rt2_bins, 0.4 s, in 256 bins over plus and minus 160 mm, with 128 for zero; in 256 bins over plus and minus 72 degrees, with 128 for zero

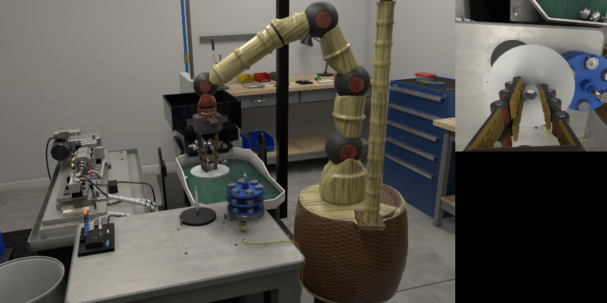R 496 43 201, 1 0 -100, -90 -44 -1, 24. Base. Camera 275 1406 690, 11 -95 -31, -99 -10 -4

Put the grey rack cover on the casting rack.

0 72 114 125 128 128 136 255 128 128 128
